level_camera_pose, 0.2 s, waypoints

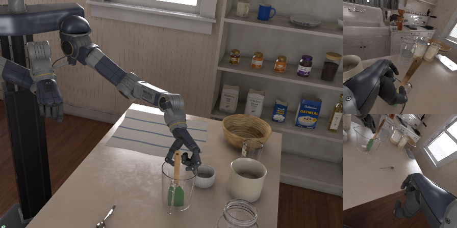R -339 662 1114, 0 100 0, 48 0 -87, 21, tips 16 22 106, 17 72 108, 6 44 75, -10 40 66, -22 39 60. L 80 728 967, -30 72 -63, -91 0 42, 21, tips 16 -22 106, 17 -72 107, 6 -43 74, -10 -41 66, -22 -40 59. Camera 904, 4 48 88, 100 -7 0
R415665529500600500548500413021t500500500i500500500m500500500r500500500l500500500 L520682492470572437409500542021t500500500i500500500m500500500r500500500l500500500

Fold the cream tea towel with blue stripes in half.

R415665529500600500548500412021 Lt501501500i500501500m500500499l500500499
